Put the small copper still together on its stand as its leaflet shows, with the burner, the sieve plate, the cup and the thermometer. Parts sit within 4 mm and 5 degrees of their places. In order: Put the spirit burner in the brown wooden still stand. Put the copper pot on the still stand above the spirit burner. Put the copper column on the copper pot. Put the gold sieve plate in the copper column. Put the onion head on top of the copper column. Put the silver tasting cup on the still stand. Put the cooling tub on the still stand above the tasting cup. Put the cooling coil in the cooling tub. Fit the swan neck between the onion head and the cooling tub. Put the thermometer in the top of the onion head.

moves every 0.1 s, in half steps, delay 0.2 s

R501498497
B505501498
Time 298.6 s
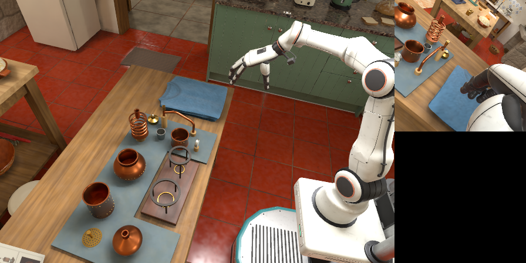C549 R573687489500600502401500517136t521485675i530648677m506649678r482650673l460647646e637599392

B517502493
B532504487
B544506482
B551507478
B553506478
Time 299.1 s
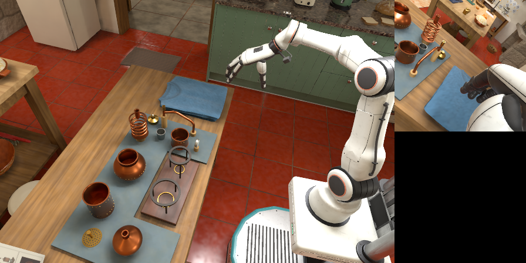C549 R567687492500600502402499520136t521485675i530648677m506649678r482650673l460647646e631599393

B549505480
B538505483
B524503489
hold
hold
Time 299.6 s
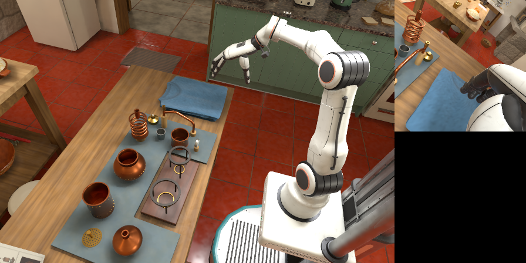C549 R551687500501600502404500527136t521485675i530648677m506649678r482650673l460647646e608599397

hold
hold
hold
hold
hold
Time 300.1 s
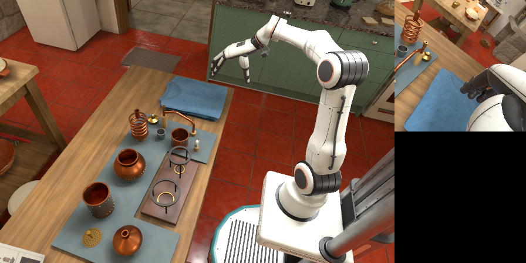C549 R551687501500600502404500527136t521485675i530648677m506649678r482650673l460647646e606599398

hold
Ri498500500m500488500r500497501
Ri496500500m500457491r500465500l501486506
Ri493500499m501425462r501423476l505444506
Ri493500499m503429441r503416439l510413476
Rm505459440r504446424l508427440
Rm503487470l505464437
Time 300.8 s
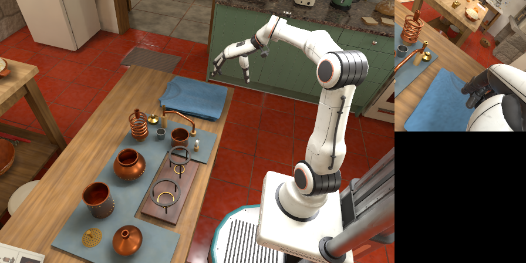C549 R551687501500600502404500527120t521485675i526648677m504603667r482611671l462627653e606599398

Rm500497486l501496461
Rm500499494r500501495l500501488
Rr500500498l501501496
Rt500503501i500497501l501500498
R495500496500498500500t500501501i500499501
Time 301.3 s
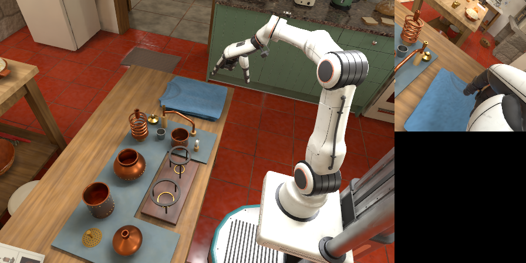C549 R551687501500600502404500527099t521484675i521648676m509562608r486557595l469555587e606599398

R486502493500496500500i500496502
R466508489500492500500t500503501
R445516486501486502500t500501500i500496501
R427522482501482502500t500504501i500496501
R413526474499478503500t500506501i500497500
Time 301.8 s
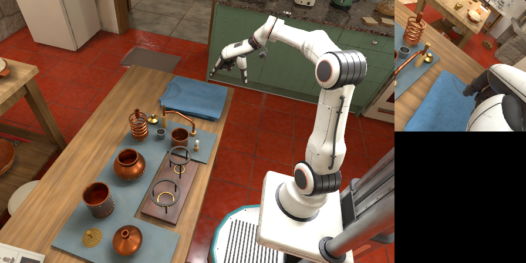C549 R548688500500600502403500524096t522486676i521644678m509562605r486557594l470555585e604600399

R409526472499474503500t500511500i500495499
R410526474499474503500t500503501i500501500
R409524477501474504500t500508502i500496501m500500497r500501497l500501497
R409522477501474504500t500501499i500503498m500501500r500501500l500501500
R407522476501476504500t500507499i500496498m500500501r500500501
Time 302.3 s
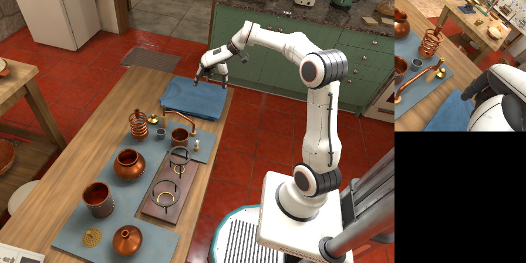C549 R524695493499600501400499502080t522496677i521634680m509562605r486557594l470555585e596604406

R404522476501476504500t500504498i500498497
R404520476501474504500t500508499i500492499
R406518474501474504500t500511500i500488500
R408520475501476504500t500512500i500486500
R410524474499476506500t500512500i500487500
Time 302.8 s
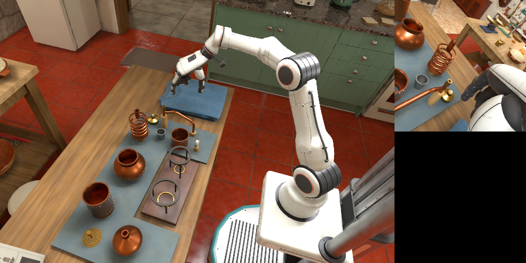C549 R498702487497600501403497477071t522504677i521630678m509562606r486557594l470556585e583614414

R412528477499476506500t500510500i500488500
R413526482501476504500t500510500i500488500
R417528484499478503500t500510500i500488500
R428540486499482503500t500509500i500488500
R444550489501486504500t500509500i500490500
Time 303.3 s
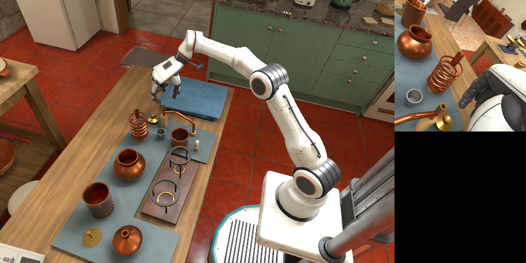C549 R472709480495600499411495454044t522521677i521609678m509562606r486557594l470556585e566632422

R464554493501492504500t500510500i500495500
R484550498499496503500t500501500i500498500
R496538501t500509498i501489498m500500497r500500497l500500498
R501522502t500502500i500498500m500501500r500500499l500499500
Rt500506499i500496499l500500499
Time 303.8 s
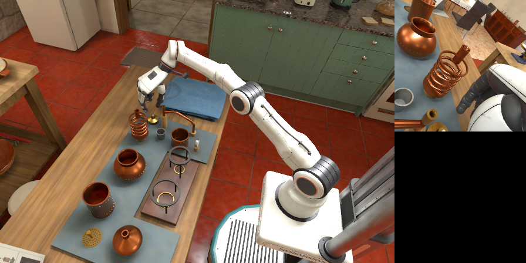C549 R459722477494600498418494444024t522534677i522598678m509561605r486557594l470556585e556655427

R502500499t500497501i499504501m500500502r500500502l501500501
Rt500501500i500498500r500500501
Rt501509498i501491498m500500497r500501497l501500498
Rt499501500i499501500m499500500r499500500l500499500
Rm500500501r500500501
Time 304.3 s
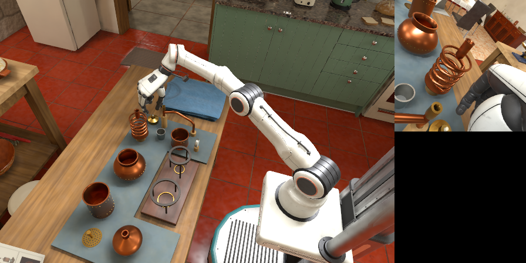C549 R459725478494600498418493444019t522537676i522593678m509562605r486557594l470556585e556656427

R503496498l500500502
R505496497t500498501
hold
R502496496
hold
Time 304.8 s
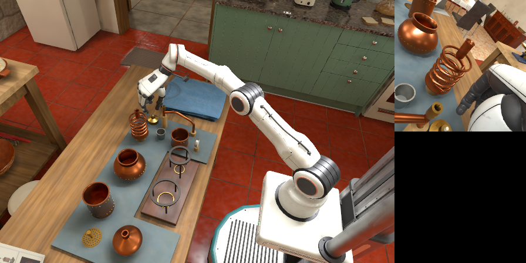C549 R459725478493600498418493444019t521538677i521595678m509562606r486557594l470555585e556655427

hold
R502502496
R504510495
R504520495503500501500
R505528497
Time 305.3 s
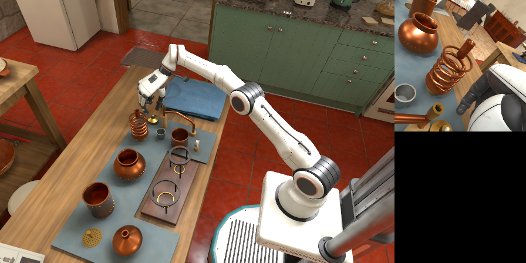C549 R459726477494600498418493444019t521538677i521595678m509562606r486557594l470555585e556654427

R502530496
R502530499
R502526499
R502518496
R501508497
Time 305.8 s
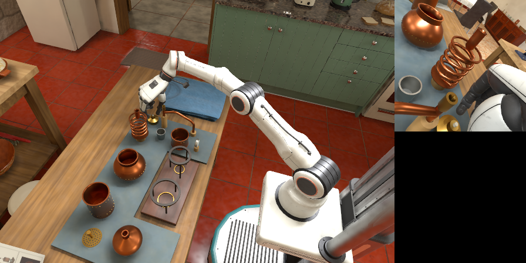C549 R460734477494600499418494444019t521538677i521595678m509562606r486557594l470555585e556654426

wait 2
Rt500502500i500500501
Rt500506500i500496500
Rt500506500i500495500
Rt500506500i500493500
Rt500505500i500495500
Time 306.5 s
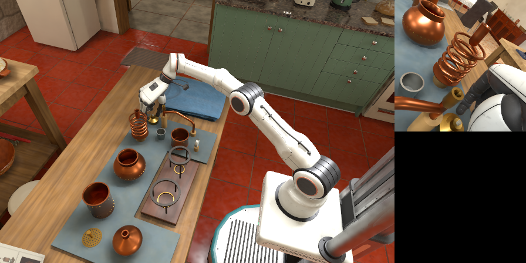C549 R459736477493600499417494444017t521540677i521595678m509562606r486557594l470555585e556655427

Rt500505500i501494500
Rt500499500i501494500
Rt500498500i501494500
Rt500505498i500495498m500500499r500500499l500500499
Rt501514496i501491496m500500496r500500496l501500496
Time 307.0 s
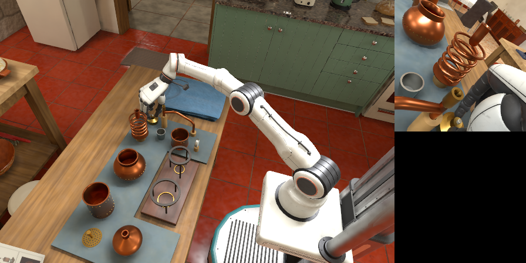C549 R459736477493600499417494444006t521546677i522586679m509562606r486557594l470555585e556655427

Rt501520494i502486494m500499495
Rt502519495i503484495m500500495r500500496l501501496
Rm500500495r500500496l501501496
Rt502517495m500500495r500500496
Ri502484494m500500496r500501496l501501497
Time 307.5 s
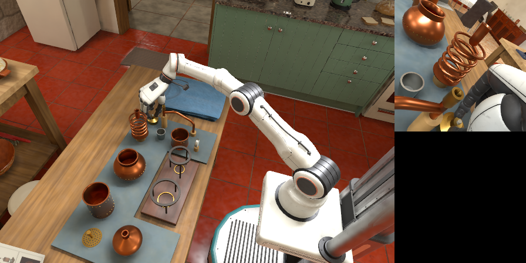C549 R459736477493600499417494444003t521548676i522584678m509561601r486557590l470556581e556655427

Rm500500496r500501496l500501497
R502494499m500500496r499501496l500501497
R502480499
R502464499m500500496r499501497l500501497
R503456498
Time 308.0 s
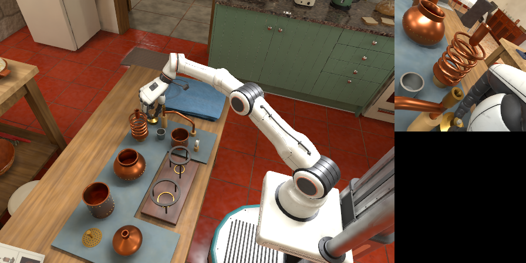C549 R459736477493600499418494444004t521548676i522584678m509562594r486558584l470558576e556655427

R505456497m500501497r500502498l500501498
R503470498
Rm500502498r500502498
hold
R501496497
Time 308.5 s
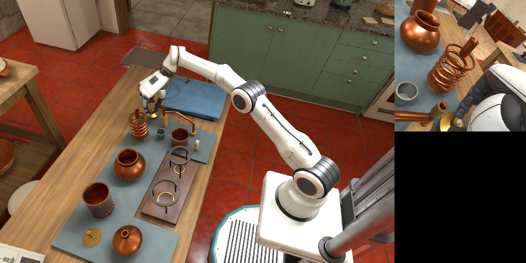C549 R460726477493600499418494444004t521548676i522584678m510563590r486559581l469559573e557651426

hold
R501488497
R502478499
R502458496
R503440493
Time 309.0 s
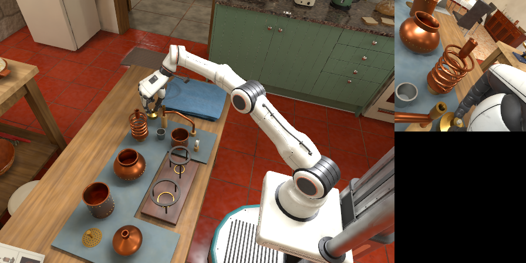C549 R460726477493600499417494444005t521548676i522584678m510564589r486560580l469559572e557652426

R504424481
R506414467
R509414448
R515424432
R520442414
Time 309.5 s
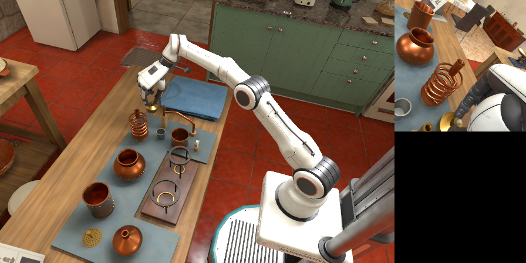C549 R460709474493600499418494444005t521548676i522584678m510564589r486560580l469559572e559642423

R523456402499498498500
R524468397
R523476395
R526482396
R528486394
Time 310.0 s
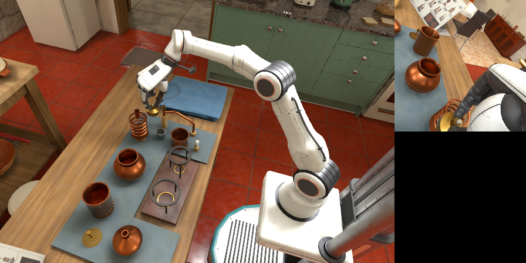C549 R465695450493600499418494444005t521548676i522584678m510564589r486560580l469559572e568616405

R528490394
R525496394498500497500
R524502392
R525508394
R527514400
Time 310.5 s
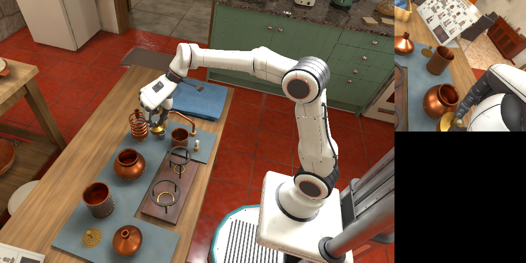C549 R472692421494600499418495444005t521548676i522584678m510564589r486560580l469559572e580601387

R524520404
R522526403
R520528404
R519534407
R521542409
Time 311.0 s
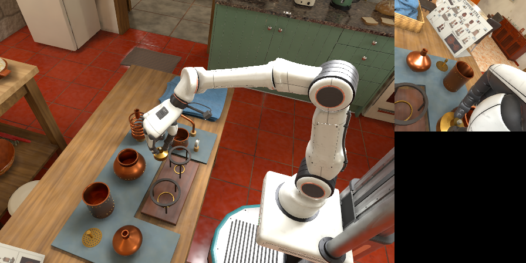C549 R478698393495600499417495444005t521548676i522584678m510564589r486560580l469559572e591595374

R518554420
R518564437
R514570459
R507566481
R503552493
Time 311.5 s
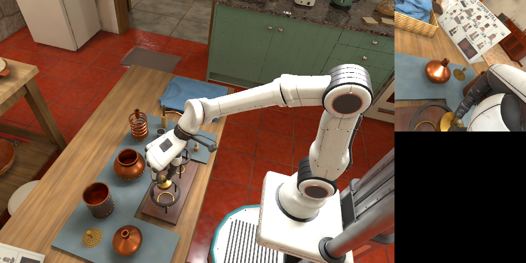C549 R483712371495600499417496444005t522548676i522584678m510564589r486560580l469559572e594594369

R500536500498500501500
R499516503
hold
hold
R503498501
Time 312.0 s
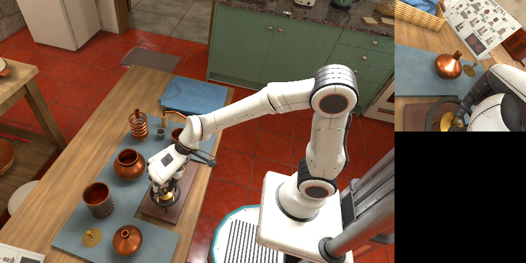C549 R484725368495600498418495444005t522548676i522584678m510564589r486560580l469559572e588596371

hold
R503502501
R503510501
R501522502
R499532503
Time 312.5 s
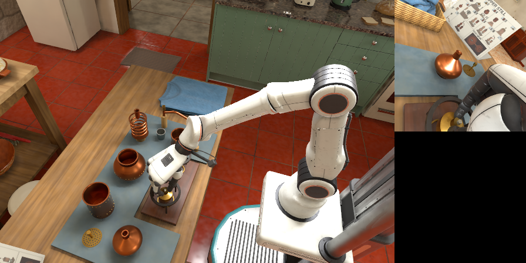C549 R484725368495600498418495444005t522548676i522584678m510564589r486560580l469559572e588596371

R501532502
R504526502
R504518502500500500500
R503510501
R503504501
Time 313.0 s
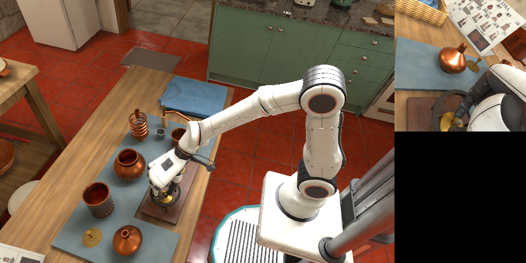C549 R484733368495600498418495444005t522548676i522584678m510564589r486560580l469559572e582598372

R503502501
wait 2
Rt500511497i502490497
R502500499t500503499i500498499
R502496499t500499500i500501500
R503494498t500498500
R503484498t500498500i500501500
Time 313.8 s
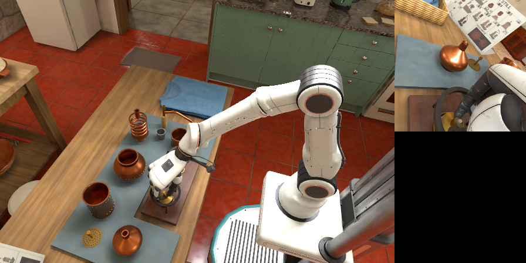C549 R484734368495600498418495444005t521548676i523585678m510564589r486560580l469559572e581598373

R502474499t500498500i499501500
R503462501
R504454502t500498500i499502500m500500503r500497504l500500504
R504458502i500502500m499498510r500497509l500499505
R503472501m499498507r500497509l501497509
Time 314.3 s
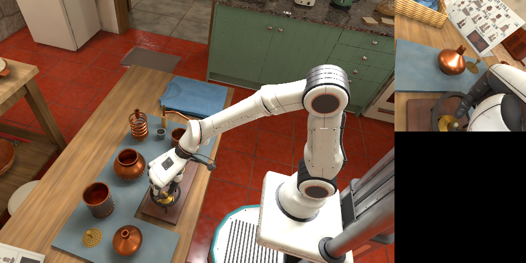C549 R484729368495600498418495444009t521545676i522587678m510564589r486560580l469559572e585596371

R503486501m499499510r500499504l501498505
Rm500500508r500500503
Rr500500503l500500502
hold
Rm500500502r500500503l500500502
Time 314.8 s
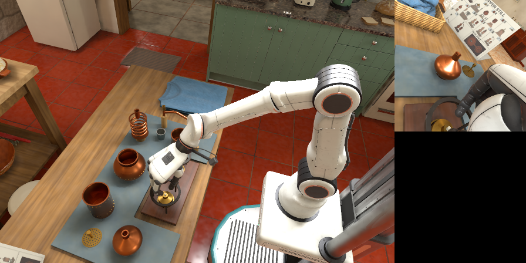C549 R485723368495600498418495444010t521544676i522589678m509562601r486557588l469557581e590595370

Rr500500503l501500502
hold
R501500502l501499501
Rl500499501
hold
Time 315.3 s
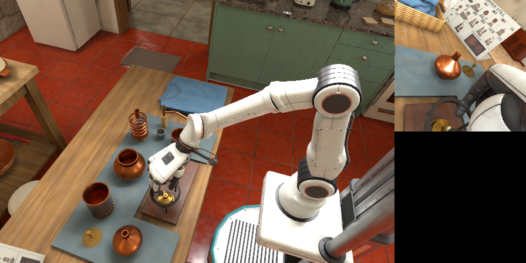C549 R485723368495600498418495444010t521544676i522589678m509562605r486557594l470556584e589595370

hold
R500490500
R498478501t500496500i499503500
R488466511500504500500
R474460525500508500500i499503500
R455470540502512499500t500494500i499507500
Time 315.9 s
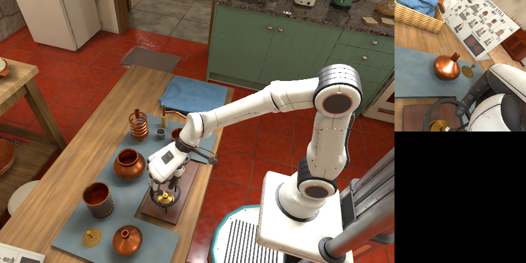C549 R484721368495600498418495444011t521543676i522589678m509562605r486557594l470555585e590595370

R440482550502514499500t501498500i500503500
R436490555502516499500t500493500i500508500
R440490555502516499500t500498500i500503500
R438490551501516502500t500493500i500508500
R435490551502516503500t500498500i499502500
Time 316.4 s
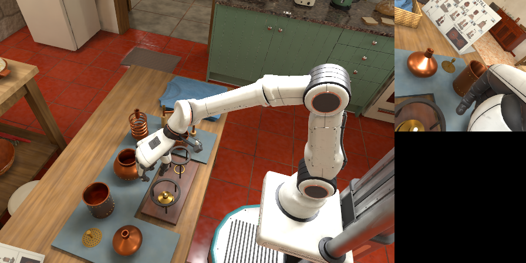C549 R471714379497600499412497454021t521537676i522595678m509562605r486557594l470555585e584597373

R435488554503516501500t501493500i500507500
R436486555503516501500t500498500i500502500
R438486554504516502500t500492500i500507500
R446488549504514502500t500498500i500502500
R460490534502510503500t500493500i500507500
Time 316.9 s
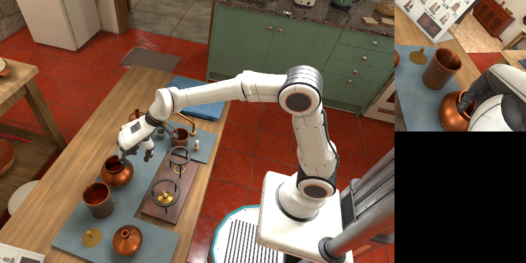C549 R453712394498600500406498467032t521529676i522604678m509562605r486557594l470555585e572603379

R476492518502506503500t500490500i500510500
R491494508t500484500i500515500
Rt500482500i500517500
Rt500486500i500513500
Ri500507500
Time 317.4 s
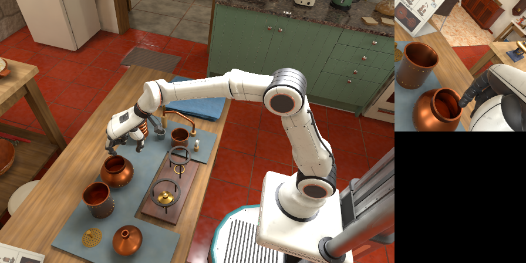C549 R443710402498600501403498475051t521517676i521616678m509562605r486557594l470555585e565608381

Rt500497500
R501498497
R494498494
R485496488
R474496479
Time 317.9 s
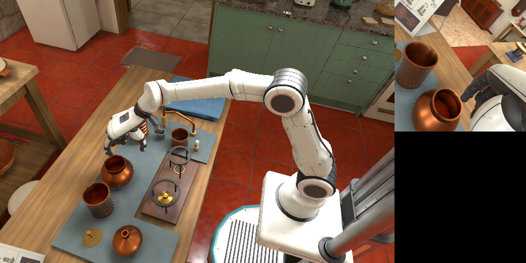C549 R443710402497600502403498475071t521503676i521629678m509562605r486557594l470555585e566607381

R464494471
R460496469500502500500
R465496473
R478496481
R489496491
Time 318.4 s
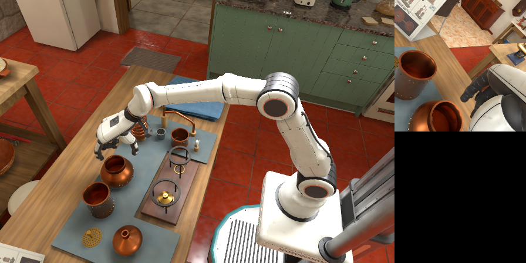C549 R435709396498600502403499475071t521503676i521629678m509562605r486557594l470555585e560611380

hold
hold
hold
R501504502
R501514502
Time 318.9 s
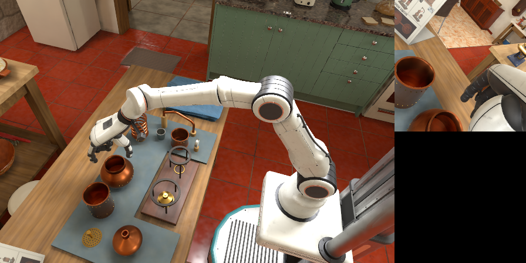C549 R431709394498600502403498476071t521503676i521629678m509562605r486557594l470555585e558612379

R502526503
R502532503498498501500
R503534501
R503536501
R503528501
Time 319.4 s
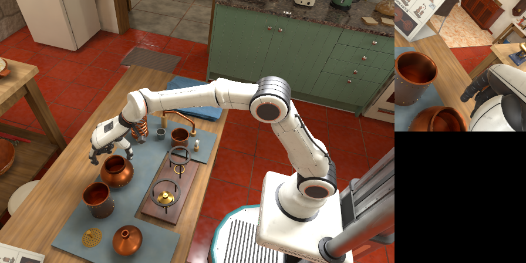C549 R431714394498600501403498475071t521503676i521629678m509562605r486557594l470555585e557614380

R503516501
R503504501
R503500501
R503498501
Rt500504500i500498500
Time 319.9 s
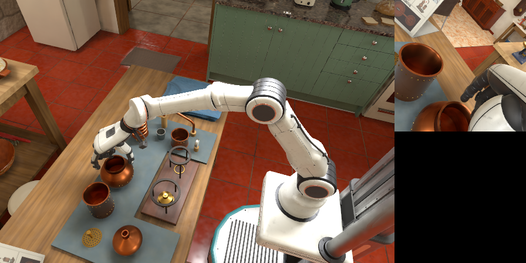C549 R431721394497600501403498475071t521503676i521629678m509562605r486557594l470555585e555615381

Rt500506500i500496500
Ri500496500
Rt500505500i500496500
Rt500505500i500496500
Rt500505500i500496500
Rt500505500i500495500
Rt500504500i500495500
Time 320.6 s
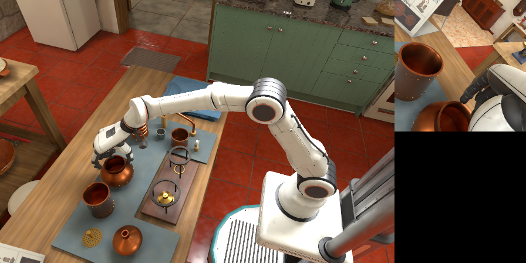C549 R431721394497600501403498475061t521511676i521623678m509562605r486557594l470555585e555615381

Rt500504500i500495500
Rt500499500i500495500
Ri500495500
Ri500495500
Ri500495500
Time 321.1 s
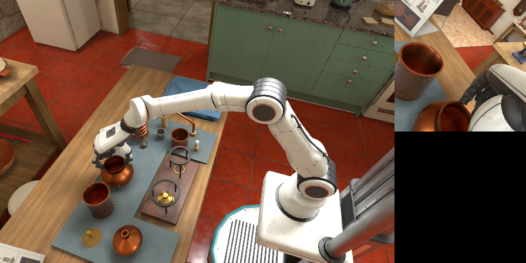C549 R431721394497600501403498475053t521515677i521616678m509562605r486557594l470555585e555615381

Rt500505500
Rt501517499i501485498m500500497r500501497l501501497
Rt502529497i503474496m500499495r500500496l501501496
Rt502531496i503470494r500500496
R503496501t502533496i503468494m500500495r500500496l501501496
R501490502t502532495m500500495r500500496
R501474502r500500496l501501497
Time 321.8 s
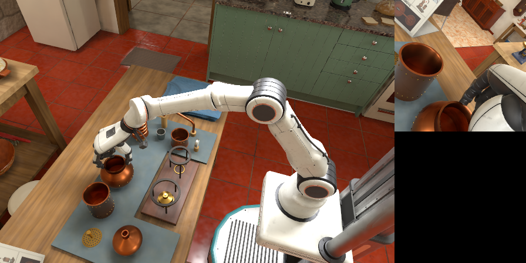C549 R431721394497600501403498475048t521516676i522611678m509561601r486557590l470556581e555615381

R501458502m500500496r500501496l500500497
R503450501m500500496r500501496l500500497
R503452501m500500496r499501496l500501497
R503470501t501532495m500501496r499501496l500501497
hold
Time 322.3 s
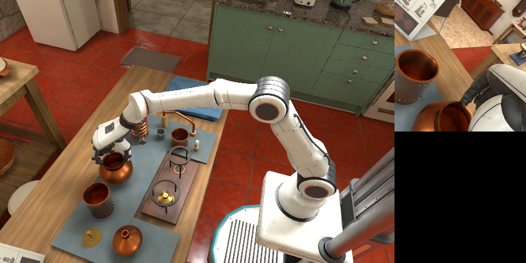C549 R431714394497600501403497475048t522517677i521611678m509562594r487557584l470557576e557613380

Rm500502498r500502498l500501498
hold
R503494501
R503484501m500501499r499502499
R504474499
